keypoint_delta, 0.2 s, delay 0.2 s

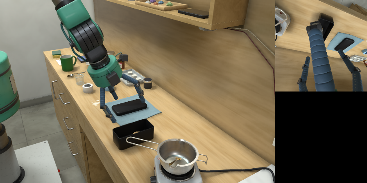R -52 459 763, 34 92 18, -94 33 5, 128. Camera 630, -1 46 89, 100 1 0

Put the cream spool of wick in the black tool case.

done
